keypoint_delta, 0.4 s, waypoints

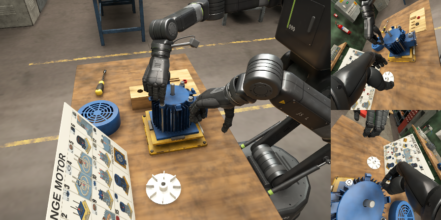R -19 496 653, 0 100 -1, -22 -1 -98, 0, tips 15 40 123, 17 52 124, 6 44 70, -10 40 61, -21 40 56. L 124 459 502, 0 100 0, 73 0 -69, 59, tips 15 -10 125, 21 -84 126, 4 -84 125, -13 -85 122, -28 -87 109. Base. Camera 702, -1 64 77, 100 1 0

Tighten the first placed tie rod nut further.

R500507500501501506499501497t500502500i500498499m500500496r500500497l499501497 L499500500504500497497500503t500500500m500500500r500500500
